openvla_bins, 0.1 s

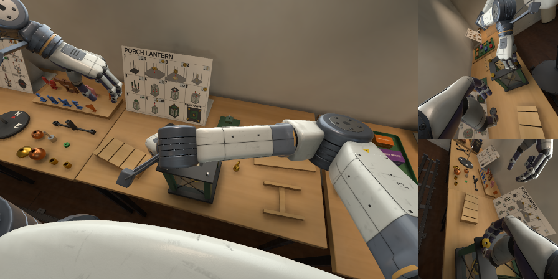R -130 66 527, 0 57 82, -62 -64 45, 16, tips 14 32 124, 24 64 125, 6 61 124, -9 40 61, -21 40 56. L -293 -118 506, 0 57 82, -100 1 -1, 44, tips 15 -17 124, 24 -77 125, 6 -76 125, -10 -40 66, -21 -39 59. Base. Head 14 55. Camera 1454, 0 -57 -82

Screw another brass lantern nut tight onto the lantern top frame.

128 128 128 128 136 140 1 128 128 128 128 128 128 128 127 127 128 128 128 128 129 127 128 128 128 128 128 128 116 128 128 128 128 128 128 128 128 128 128 128 128 128 128 128 128 128 128 128 128
